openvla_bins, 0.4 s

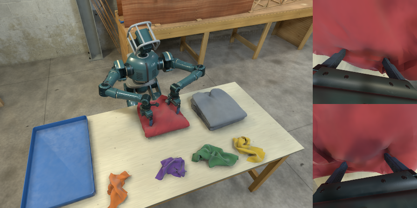R -74 119 1440, -1 72 70, 54 59 -60, 109. L 137 32 1539, -1 71 71, -54 -60 59, 109. Base. Camera 1938, 0 -71 -70

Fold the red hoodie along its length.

128 128 128 128 128 128 254 128 128 128 128 128 128 255 125 128 128
